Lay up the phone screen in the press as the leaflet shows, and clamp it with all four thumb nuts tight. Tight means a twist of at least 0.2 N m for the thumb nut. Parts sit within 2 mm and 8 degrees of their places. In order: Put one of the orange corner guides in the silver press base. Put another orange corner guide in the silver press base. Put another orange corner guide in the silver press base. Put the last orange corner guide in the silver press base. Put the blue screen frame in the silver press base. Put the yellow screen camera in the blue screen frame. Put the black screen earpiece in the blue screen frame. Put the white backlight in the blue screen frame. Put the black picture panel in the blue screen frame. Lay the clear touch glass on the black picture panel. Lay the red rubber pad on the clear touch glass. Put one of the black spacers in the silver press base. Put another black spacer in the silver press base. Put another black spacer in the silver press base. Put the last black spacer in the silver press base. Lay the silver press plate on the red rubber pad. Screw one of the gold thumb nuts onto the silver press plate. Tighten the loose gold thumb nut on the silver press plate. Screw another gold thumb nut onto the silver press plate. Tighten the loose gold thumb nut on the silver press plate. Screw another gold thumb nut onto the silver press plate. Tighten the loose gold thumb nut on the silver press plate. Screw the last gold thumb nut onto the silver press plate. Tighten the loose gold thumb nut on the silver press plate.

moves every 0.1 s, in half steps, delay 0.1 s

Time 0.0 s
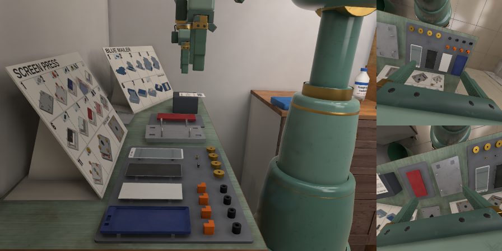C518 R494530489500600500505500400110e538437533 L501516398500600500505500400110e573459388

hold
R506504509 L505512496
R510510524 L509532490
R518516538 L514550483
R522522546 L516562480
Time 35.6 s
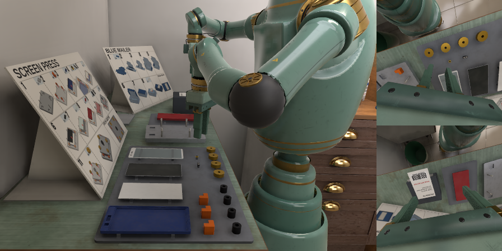C518 R503541546500600500505500400110e542495608 L508568435500600500451500413030e527526368

L502498429499536502500e558496450
L503496425499536502500e562494450
L503496425498536499500
L503498427498536499500
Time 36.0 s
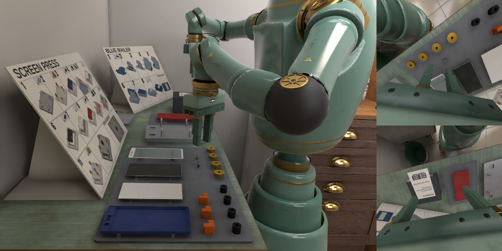C518 R503541546500600500505500400110e542495608 L509567419500600500429500429030e539524356

L500500428500536500500
L499500427500538500500
L500500425499538502500
L501500423499536502500
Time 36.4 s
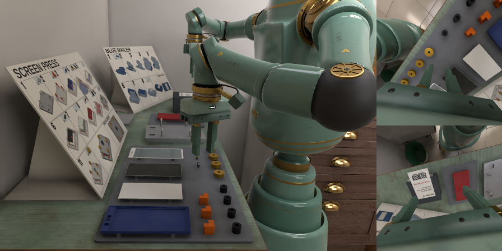C518 R503541546500600500505500400110e542495608 L508567403500600500412500452030e551519347

L499502422500536500500
L498502424500536500500
L499500427500536500500
L499502430499536502500
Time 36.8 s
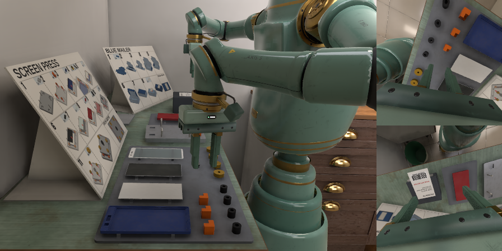C518 R503541546500600500505500400110e542495608 L508568386500600501403500477030e563510341

L500518447497528501500
L502534468498516499500
L502532487500506500500
L501520496
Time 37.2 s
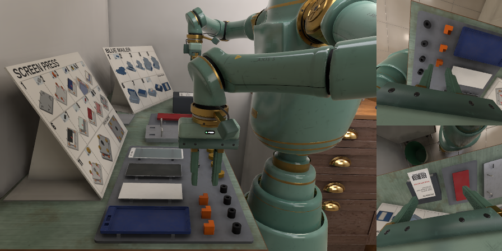C518 R503541546500600500505500400110e542495608 L508573376500600500400500494030e568505338

L500510500
hold
L502500501
hold
hold
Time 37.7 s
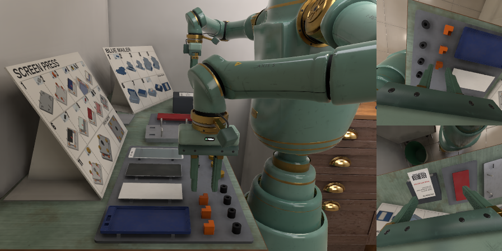C518 R503541546500600500505500400110e541495608 L508575376500600500400500494030e568506339

hold
L500506500
L500514500
L501522503
L501526503
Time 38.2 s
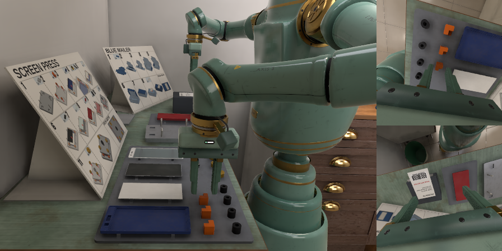C518 R503541546500600500505500400110e541495608 L508577376500600500400500494030e568506339

L501520503
L500512500
L500506500e503510502
hold
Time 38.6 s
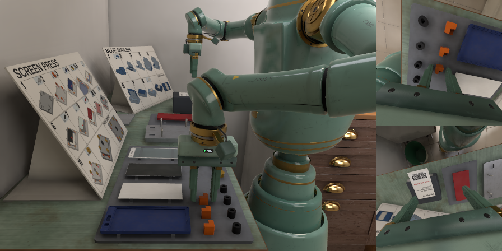C518 R503541546500600500505500400110e541495608 L508581376500600500400500494030e568509340

hold
hold
L500498500500500500495
hold
L500500500500500500495
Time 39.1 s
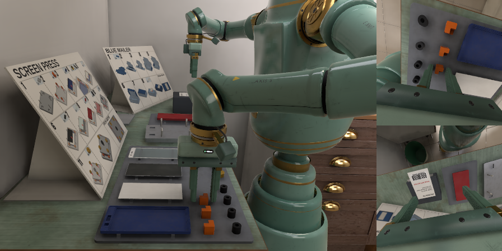C518 R503541546500600500505500400110e542495608 L508581377500600500400500494028e568510340

L500500500500500500495
L501500498500500500495
L503500499500500500495
L502500501500500500495
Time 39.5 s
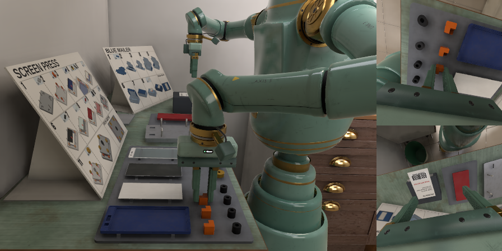C518 R503541546500600500505500400110e542495608 L508581376500600500400500494018e568510340

hold
L500500500500500500495
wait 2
L500482500
L500462500
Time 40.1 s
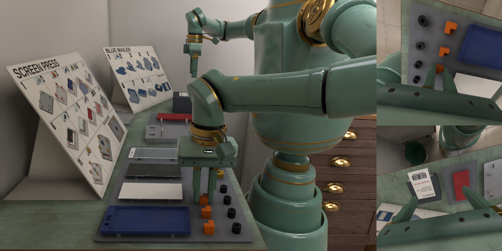C518 R503541546500600500505500400110e541495608 L508581376500600500400500494017e568510340

L501446506500498500500
L499438516500494500500
L499454545500484500500
L502478572501472498500
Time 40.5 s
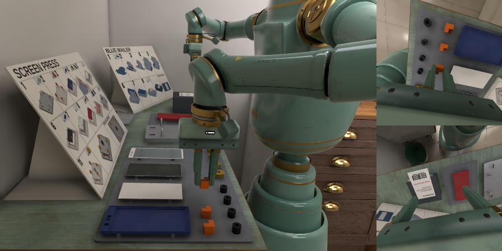C518 R503541546500600500505500400110e541495608 L508570378499600500400499492017e568506339

L503494584501464498500
L501498585500464500500
L499500584500464500500
L498498585500464500500
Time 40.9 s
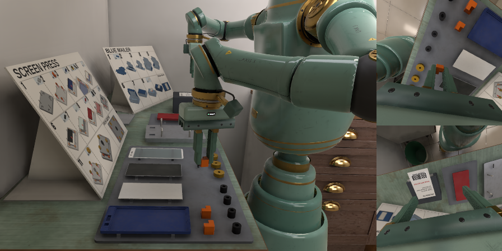C518 R503541546500600500505500400110e541495608 L508567395500600500405500469017e559515343

L497500587500464500500
L496502589503464499500
L500502587502464501500
L503498584500464500500e435522553
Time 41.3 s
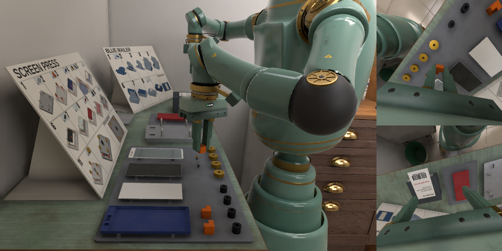C518 R503541546500600500505500400110e541495608 L507568414500600500417500444017e544523352

L501496585500464500500e434516559
L498494588501462498500e430508564
L498496588503462499500e434504566
L498498588502464501500e437502571
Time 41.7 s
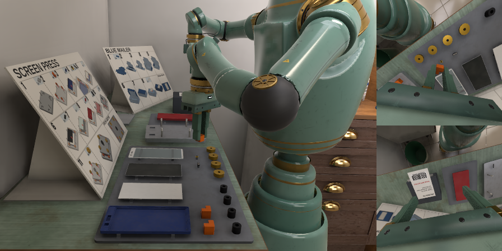C518 R503541546500600500505500400110e541495608 L507567433500600499435500424017e529526365

L497498587502464501500e445498574
L495498586502464501500e451496576
L495500586502464501500e457498577
L498500585503464499500e462498578
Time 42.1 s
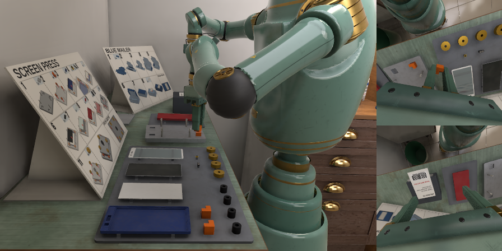C518 R503541546500600500505500400110e541495608 L507567452500600499458499409017e516525382

L502500583503464499500e467494577
L503498584502464501500e473492579
L501496585502464501500e480492580
L500498582503464499500e486494578
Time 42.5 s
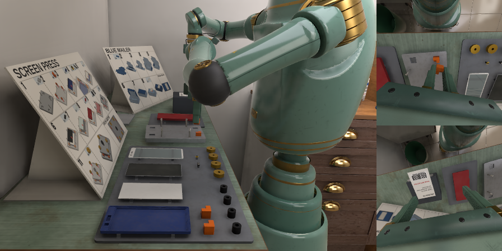C518 R503541546500600500505500400110e541495608 L507567470500600499484499401017e509524399

L500510572503468499500e493502568
L500522558502474501500e504514555
L502532533502484501500
L503534514
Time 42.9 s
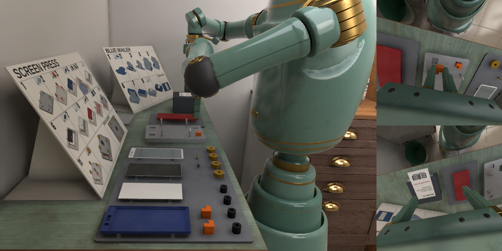C518 R503541547500600500505500400110e541495608 L507569486500600499508499400017e507524415

L501528503
L498520499
L500510500
hold
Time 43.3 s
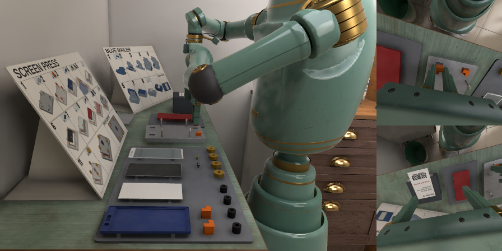C518 R503541546500600500505500400110e541495608 L507576488500600500511500401017e509528416

hold
hold
L500502500
L499506502
L502506501
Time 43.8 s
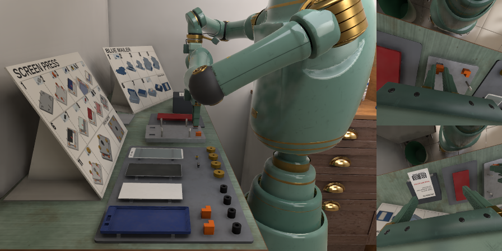C518 R503541547500600500505500400110e542495608 L507576488500600500511500401017e510529416

L502506501
hold
hold
hold
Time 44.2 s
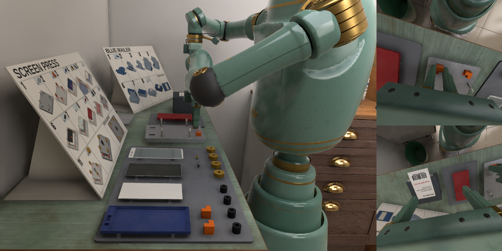C518 R503541547500600500505500400110e541495608 L507578488500600500511500401017e510530416

L501500498
L504502498
L503506499
L500506500
L502508501
L502508501
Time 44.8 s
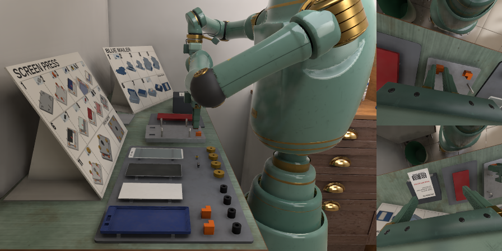C518 R503541546500600500505500400110e541495608 L507578488500600500511500401017e511530416

L503504499
L503504499
hold
hold
L503504499498500499514
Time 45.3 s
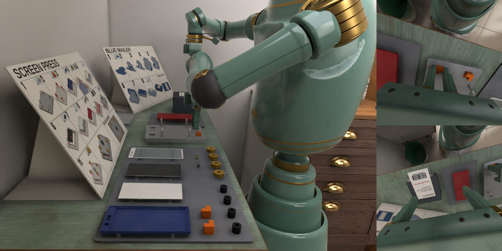C518 R503541546500600500505500400110e541495608 L507579488499600500511500401017e511531416

L503504499498500499513
hold
hold
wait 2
L503486499
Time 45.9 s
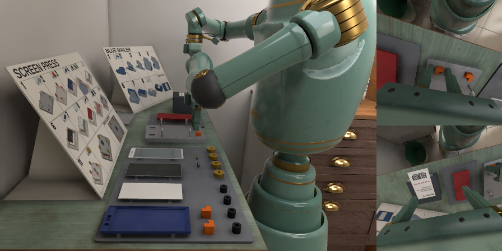C518 R503541546500600500505500400110e541495608 L507580488500600500511500401030e511531416

L502468497
L501448491e481470492
L503440478e480462479
L504456447e487470448
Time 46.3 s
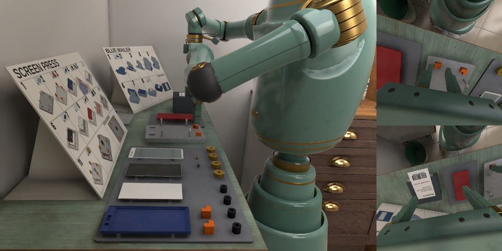C518 R503541547500600500505500400110e541495608 L507572487500600500511500401030e508527416

L507480415e500486418
L506494398500502500500e514496401
L504496394e523498398
L506500395e532498399
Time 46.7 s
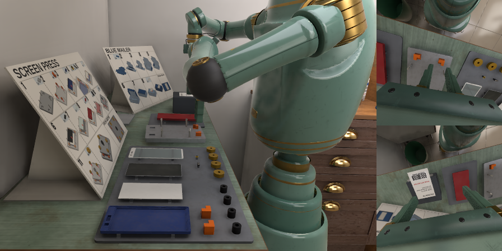C518 R503541546500600500505500400110e542495608 L508567469499600500510501400030e508523400

L507504396498502499500e541498400
L505504400e549498405
L502504400e556496410
L501504399e562492412
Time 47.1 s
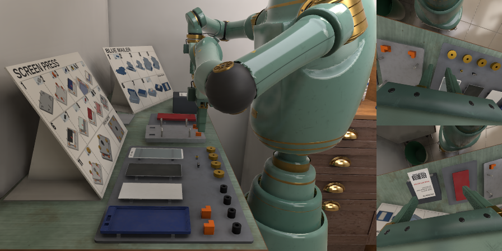C518 R503541546500600500505500400110e542495608 L509568447499600501509501400030e517523378

L501504399498502499500e569488416
L501502399e573482421
L499498401e575476428
L501496399e576470433
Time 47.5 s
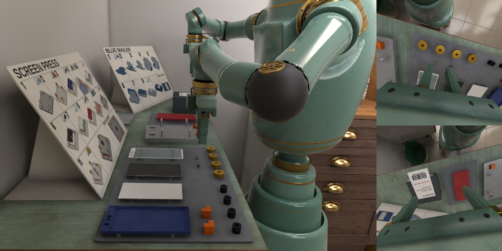C518 R503541546500600500505500400110e542495608 L509568425500600500508500400030e532520359

L502494397498502499500e580464438
L501498399
L499500401
L503500403
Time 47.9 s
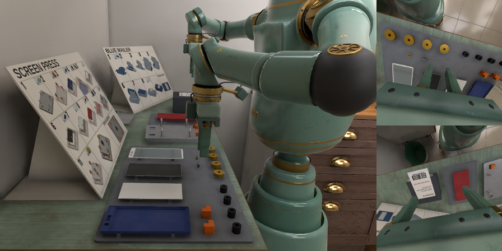C518 R503541546500600500505500400110e542495608 L509568403500600500507500400030e549513345

L504496401500502500500
L502498400
L501502402
L501506406
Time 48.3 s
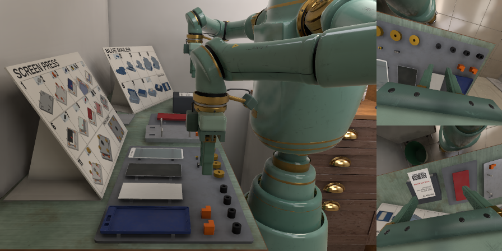C518 R504541546500600500505500400110e542495608 L509567381500600500506500400030e564501338

L502512415499502502500
L500526442
L500538471
L500534493
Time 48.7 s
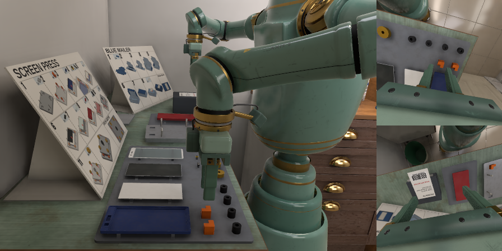C518 R504541546500600500505500400110e542495608 L509572366500600500505500400030e571494337

L500520500
L502508501
hold
hold
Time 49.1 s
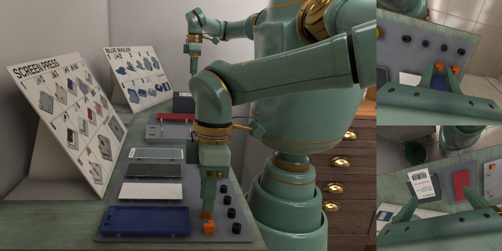C518 R503541546500600500505500400110e541495608 L509576365500600500505500400030e571496337

hold
L500508500
L500518500
L500522500
L500520500
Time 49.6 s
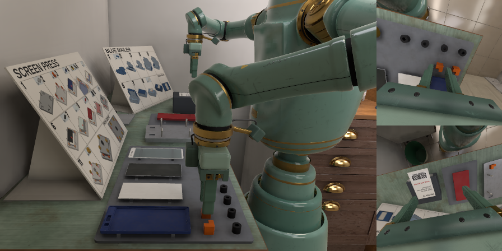C518 R503541546500600500505500400110e541495608 L509578365500600500505500400030e570497337

L500512500
hold
hold
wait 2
L500498500500500500495
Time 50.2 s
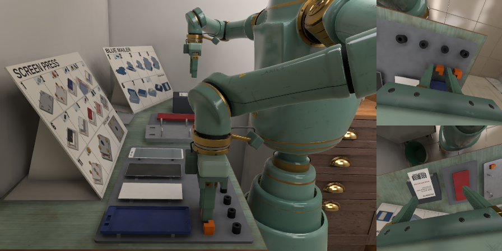C518 R503541546500600500505500400110e541495608 L509581365500600500505500400030e570498337

hold
L500500500500500500495
L502500501500500500495
L503500499500500500495
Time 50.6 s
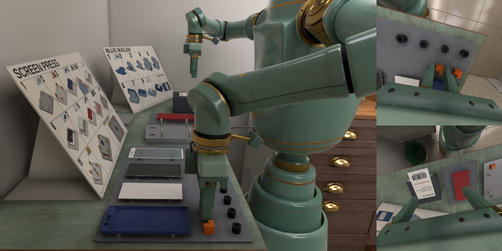C518 R503541546500600500505500400110e541495608 L508581365500600500505500400020e570499337

L501498498500500500495
L500498500500500500495
hold
L502500501500500500495
hold
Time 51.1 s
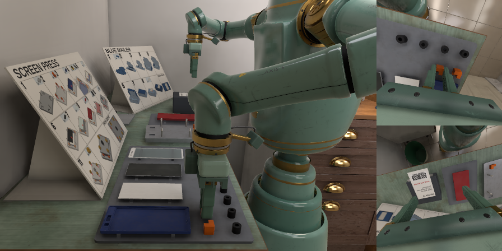C518 R503541546500600500505500400110e541495608 L509581365500600500505500400017e570498337

hold
hold
L498482499
L498464499
L498446503
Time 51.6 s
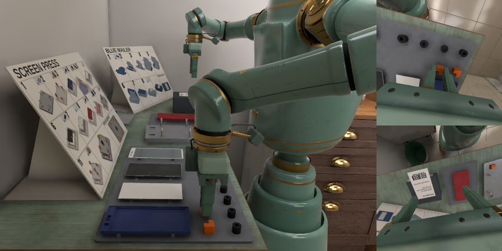C518 R503541546500600500505500400110e541495608 L508578365500600500505500400017e570498337

L498440511500504500500
L488452533500514500500
L478472558501526498500
L471488572499534497500
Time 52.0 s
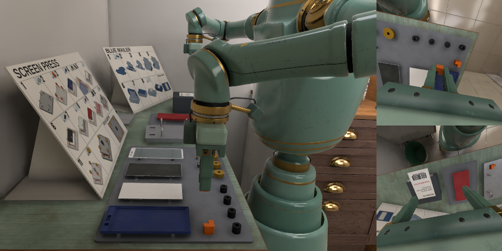C518 R504541546500600500505500400110e541495608 L507567370499600500498500400017e570495337

L470498576500534500500
L472500577500534500500
L473500579500534500500
L472498580500536500500
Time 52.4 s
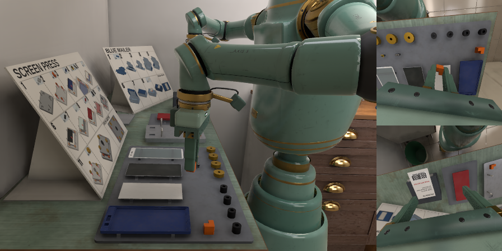C518 R503541546500600500505500400110e541495608 L500567387500600500472500404017e558506341

L472496580502536501500
L470496584502534501500
L468498582499534502500
L470498584499534502500
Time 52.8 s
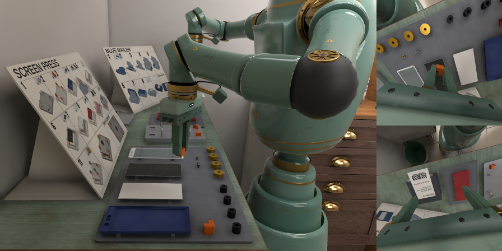C518 R503541546500600500505500400110e541495608 L494566405500600500448500415017e543515349

L472498585502534501500
L470498584502536501500
L467498581500536500500
L467498581500534500500
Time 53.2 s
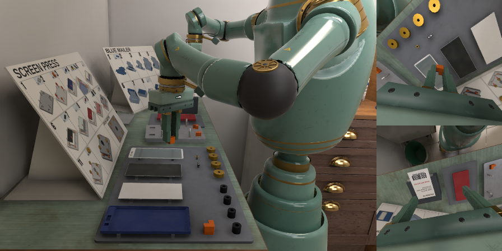C518 R503541546500600501505500400110e541495608 L487566423500600500427500432017e529520362

L467498581502534501500
L468498582501534503500
L468498582501534503500
L468498580502534501500e465512580
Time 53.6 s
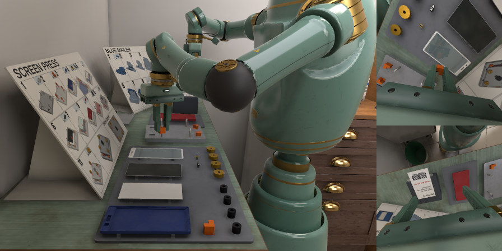C518 R503541546500600501505501400110e541495608 L480566441500600500411500454017e517522377

L471498579502534501500e470512581
L474498581502536501500e473508583
L476500578501534503500e480506580
L480516561501526503500e492514565
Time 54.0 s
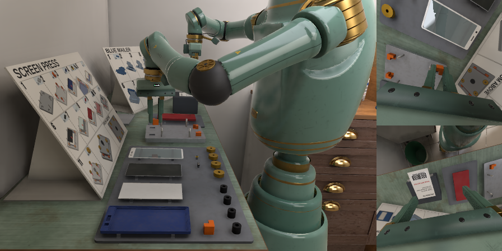C518 R503541546500600501505500400110e541495608 L474566459500600500402500479017e509524395

L487532537502516501500e505524547
L493538517
L498536503
L501528498
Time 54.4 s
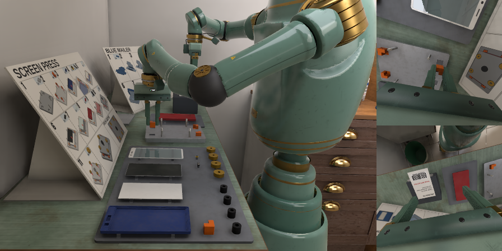C518 R503541546500600500505500400110e541494608 L471572467500600500401500489017e509527406

L502516497
L502506497500500500500
hold
hold
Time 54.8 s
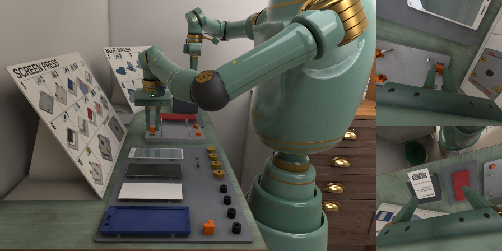C518 R503541546500600500505500400110e542494608 L471575466500600500401500489017e511530406

L498502499
L498506499
L499506497
L499506497
hold
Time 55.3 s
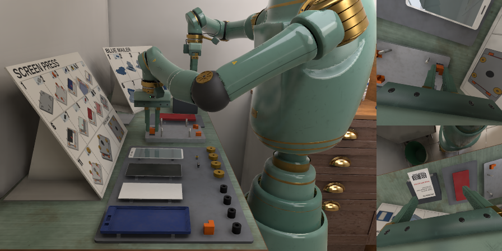C518 R503541547500600500505500400110e542494608 L471576466500600500401500489017e511530406

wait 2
L501500498
L503502499
L503502499
hold
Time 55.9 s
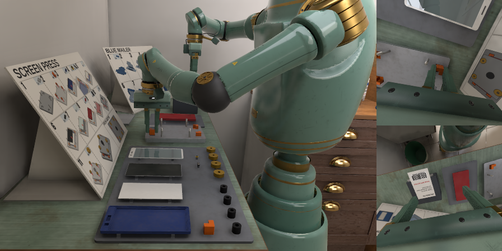C518 R503541546500600500505500400110e542494608 L471577466500600500401500489017e512531406

hold
L500500500
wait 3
L502500501
hold
L501502503
L499502502
